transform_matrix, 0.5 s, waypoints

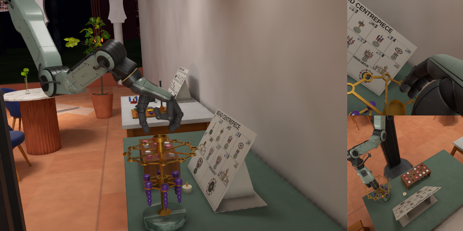R 530 -433 320, 1 0 -100, 100 -2 1, 57, tips 20 18 148, 31 94 150, 8 94 150, -13 49 80. Camera 400 -1418 594, 17 96 -23, 98 -19 -5
matrix: 0.020 1.000 0.012 0.530 1.000 -0.020 -0.001 -0.433 -0.001 0.012 -1.000 0.320; gripper: 0.057; thumb: 0.020 0.018 0.148; index: 0.031 0.094 0.150; middle: 0.008 0.094 0.150; ring: -0.013 0.049 0.080

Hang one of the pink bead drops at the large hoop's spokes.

matrix: 0.081 0.996 0.023 0.531 0.997 -0.081 -0.006 -0.424 -0.004 0.023 -1.000 0.336; middle: 0.008 0.094 0.149
